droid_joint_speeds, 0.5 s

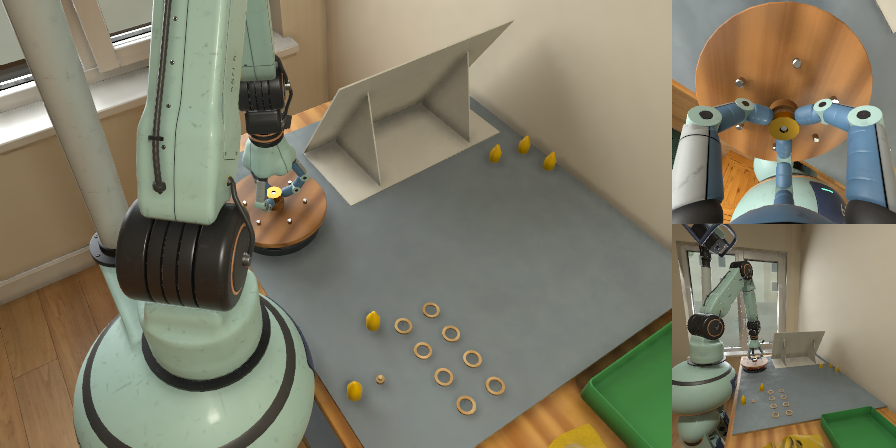R joints -51 31 133 -12 14 140, 216 278 82, 0 0 -100, 22 -98 0, 27, tips 0 -21 133, 18 11 133, -20 12 133. Torso joints 321. Base. Camera -58 -399 844, 34 56 -76, 85 -53 -1

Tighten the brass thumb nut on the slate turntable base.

[0.00, 0.00, 0.00, 0.00, 0.00, 0.12, 0.93, 0.000, 0.021, -0.012, -0.027, -0.015, -0.019, 0.031, -0.017, -0.018, 0.000, 0.000, 0.000, 0.000]
